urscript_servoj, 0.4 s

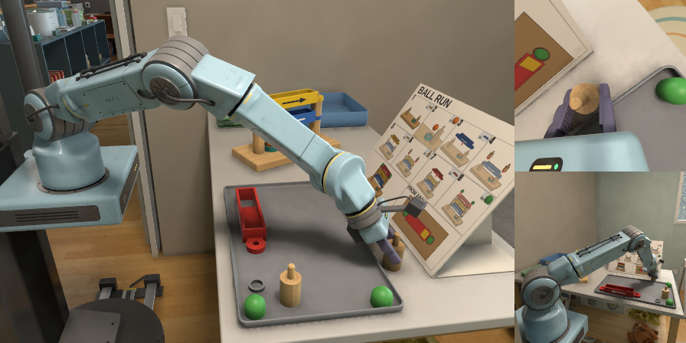R joints 42 66 27 68 119 -21 53, 734 -371 37, 55 -29 -78, -46 -89 0, 34. Torso joints 516. Base. Camera 403 -910 496, 12 89 -44, 99 -13 0
servoj([0.7315, 1.1595, 0.4626, 1.1817, 2.0797, -0.3725, 0.9174])
rq_move(134)
set_torso([0.516])
set_base([0.000, 0.000, 0.0000])

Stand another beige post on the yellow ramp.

servoj([0.7363, 1.1384, 0.4759, 1.1925, 2.0932, -0.3898, 0.9129])
rq_move(168)
